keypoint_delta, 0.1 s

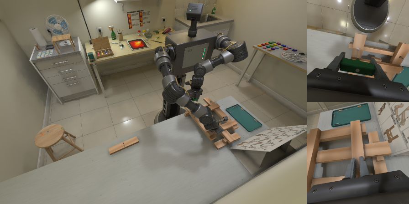R 454 870 553, 57 76 31, 48 0 -88, 12. L 296 808 766, 1 100 -1, 93 -1 37, 75. Base. Camera 975, -1 73 69, 100 2 0

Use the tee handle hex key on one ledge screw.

R501506500499502502498502501 L499501497468500530533499472 B500500500
